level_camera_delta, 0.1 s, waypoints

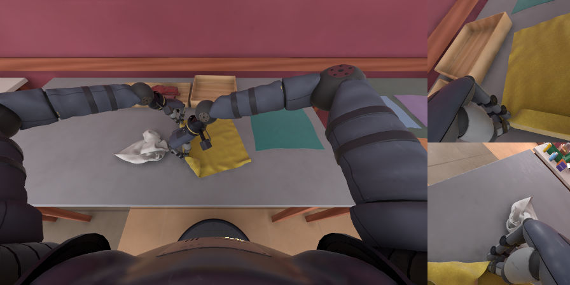R -122 493 293, -1 100 -1, -98 -1 -17, 0, tips 15 38 125, 25 49 125, 7 52 126, -10 43 56, -22 42 51. L -158 484 474, 0 100 0, -64 0 -77, 0, tips 16 -36 125, 24 -48 125, 6 -48 124, -11 -43 56, -22 -42 51. Base. Head 0 54. Camera 524, 0 81 58, 100 0 0

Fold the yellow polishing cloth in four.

R498502500500500501500t501502498i498505500m499504499r500499502l500498502 L500499500t500487496i498505498m500504498r500500500l501501501 B499500500
